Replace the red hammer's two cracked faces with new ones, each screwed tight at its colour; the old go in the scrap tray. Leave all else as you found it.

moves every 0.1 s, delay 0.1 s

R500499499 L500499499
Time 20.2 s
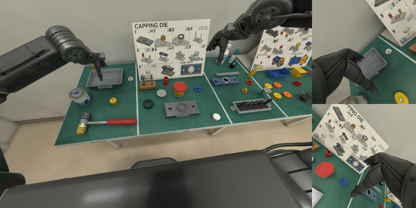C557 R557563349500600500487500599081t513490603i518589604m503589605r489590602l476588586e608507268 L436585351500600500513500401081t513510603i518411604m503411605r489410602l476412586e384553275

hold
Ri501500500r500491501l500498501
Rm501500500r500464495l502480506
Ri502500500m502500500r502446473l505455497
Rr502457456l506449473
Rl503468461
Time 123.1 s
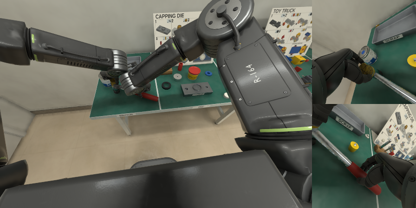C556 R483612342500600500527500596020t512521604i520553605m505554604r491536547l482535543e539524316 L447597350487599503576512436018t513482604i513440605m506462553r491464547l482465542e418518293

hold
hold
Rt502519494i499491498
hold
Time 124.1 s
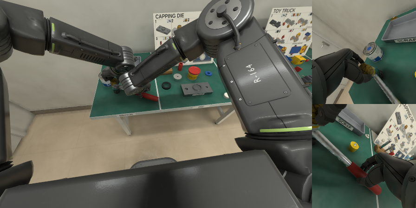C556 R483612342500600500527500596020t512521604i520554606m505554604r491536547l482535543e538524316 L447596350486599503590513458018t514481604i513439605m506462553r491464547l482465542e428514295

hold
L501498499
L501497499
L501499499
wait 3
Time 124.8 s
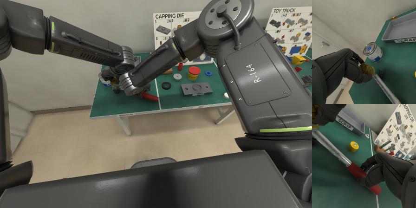C556 R483612342500600500527500596020t512521604i519553606m506554604r491536547l482535543e539524315 L447596350487599503590513458018t513481605i513439605m506462553r491464547l482465542e429514295

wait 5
Ri498490497m500494498 Lt500491498
hold
hold
L500500499
hold
hold
hold
hold
Lt500495499i501506499
Lt500499500i500501500
Lt500501500i500499500
Lt500502500i500498500
Lt500502500i500498500
Lt500502500i500498500
hold
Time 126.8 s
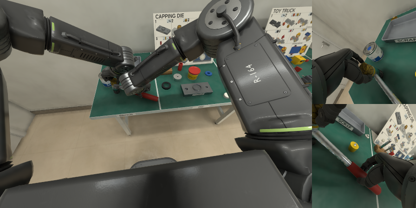C556 R483612342500600500527500596019t512522604i519554606m506554605r491536547l482535543e538524316 L446597350487599503590513459022t513484605i513436605m506462553r491464547l482465542e429514295

Lt500502500m500501502r500500501l500501501
Li500501500m500501505l500501503
Li500501500r500502505l500502506
Lm500500505r500501503
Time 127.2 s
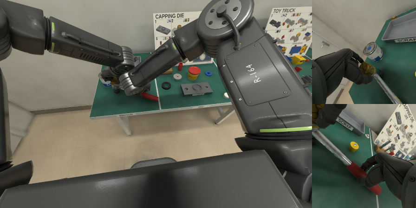C556 R483612342500600500527500596019t512522604i519554606m506554605r491536547l482535543e538524316 L446597350487599503590513459023t513485605i513436605m506463556r491464548l482466544e429514295

Lm500500505l500500503
Lr500500502l501500501
Ll501500501
hold
Lr500500502l500500501
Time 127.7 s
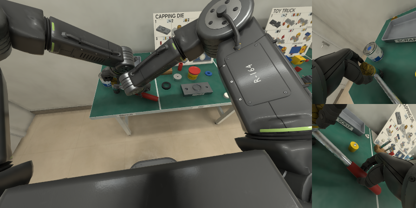C556 R483612342500600500527500596019t512522604i519554606m506554605r491536547l482535543e538524316 L446597350487599503590513459023t513486605i513436605m506463562r492466553l482467549e429514295

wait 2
L501499500499506500500
L501499500498518501500
L500499499496530501500
L500500498495537501500
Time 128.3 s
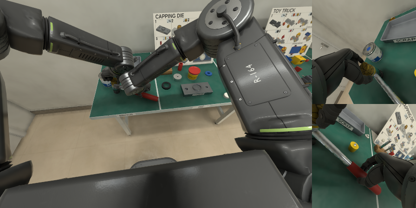C556 R483612342500600500527500596019t512522604i519554606m506554605r491536547l482535543e538524316 L447596350487599503587513453023t513486605i513436605m506463562r492466554l482467550e428513295

L500500498495540501500
L501500499495542501500
L501499499494542501500
L501499499494542501500
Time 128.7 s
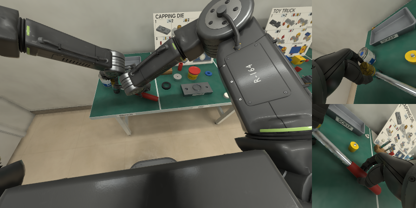C556 R483612342500600500527500596019t512522604i519554606m506554605r491536547l482535543e539524316 L447597350486599503561511421023t513486605i513436605m506463562r492466554l482467550e419511290

L501499499494542501500
L500499499496536501500
L500499499498525500500
hold
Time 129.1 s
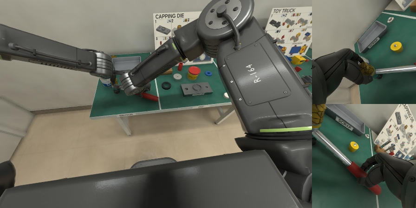C556 R483612342500600500527500596019t512522604i519554606m506554605r491536547l482535543e539524316 L447597350486599502520505402024t513486605i513436606m506463562r492466554l482467550e410511285

hold
hold
hold
hold
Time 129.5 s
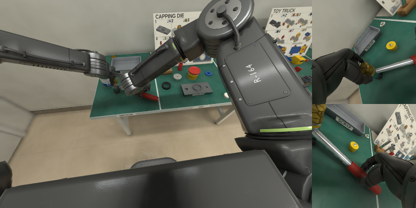C556 R483612342500600500527500596019t512522604i519554606m506554605r491536547l482535543e539524316 L447596350487599504509505400024t513486605i513436606m506463562r492466554l482467550e407512283

hold
L501500499t500495500i500505500m500500501r500500501
hold
Lt499495500i500501500
Lt499499500i500502500
Lt500495499i501507499m500500499
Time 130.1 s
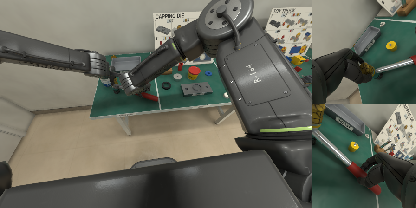C556 R483612342500600500527500596019t512522604i519554606m506554605r491536547l482535543e539524316 L447597350487599504509505400019t513482605i512437606m506463562r492466555l482467550e407512283

Lt500491498i501512498m500500497r500500497l500500498
Ll501500498
Li501512498m500500497
Rt503518495 Lt501491498m500500497r500500498l501500498
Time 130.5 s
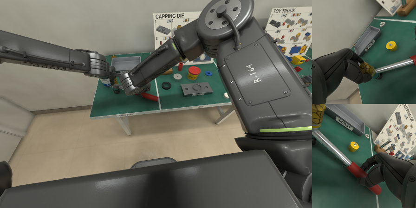C556 R483612342500600500527500596019t512522604i519554606m506554605r491536547l482535543e539524316 L447597350487599504509505400018t512481605i512439606m506463559r492466553l483467548e407512283

Lr500500498
Lm500500497r500500498l500500498
hold
Lm500500497r500500498l500500498
hold
hold
Lm500499498r500499498l500499499
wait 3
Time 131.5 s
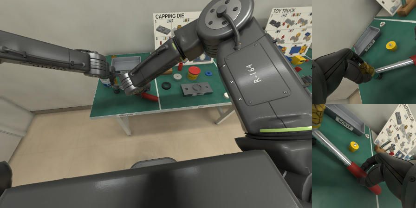C556 R483612342500600500527500596019t512522604i519554606m506554605r491536547l482535543e539524316 L447597350487599504509505400018t513481604i512439606m506462552r492465548l482466544e407512283

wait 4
L501499499500494500500
L501499499502482500500
L501499499504470499500
L501499499505462499500
